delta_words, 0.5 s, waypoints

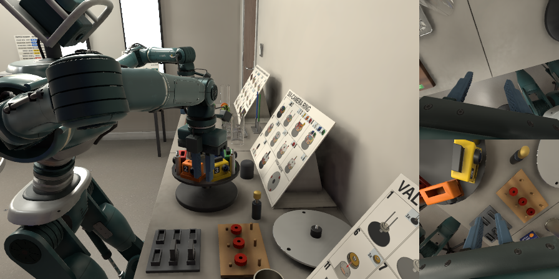R -23 342 620, 0 100 1, 86 0 -51, 24. L -93 308 1102, 0 100 0, -49 0 -87, 62. Base. Camera 505, -1 37 93, 100 2 0

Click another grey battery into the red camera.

R left 32 down 77 near 116 tipnear 1 ccw 31 L right 0 tipaway 0 B500500500
